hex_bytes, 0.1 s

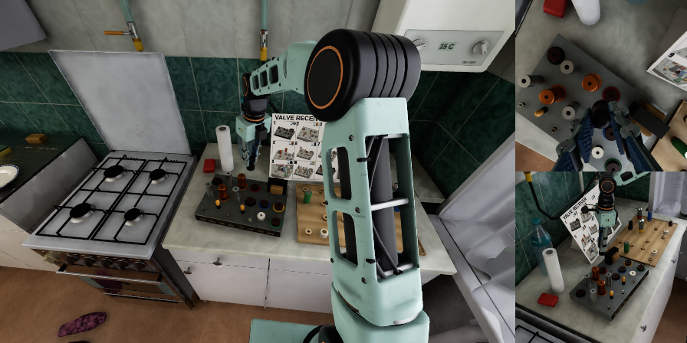R -26 491 581, -9 99 11, 79 0 61, 23. Base. Camera 713, 0 69 72, 100 0 0

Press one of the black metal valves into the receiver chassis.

92773C838800800800FFF800800800
